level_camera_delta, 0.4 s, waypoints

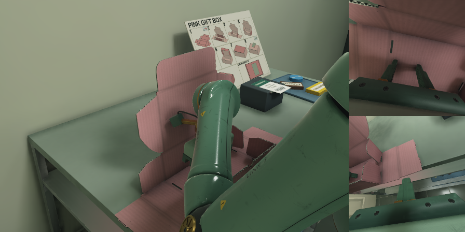R 342 438 697, -62 68 39, 68 21 71, 0. L 70 455 565, -6 100 7, 72 0 70, 50. Base. Camera 1290, 0 45 89, 100 -1 0

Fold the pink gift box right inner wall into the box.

R495521501504501500500 L501508499500500499501 B500500500
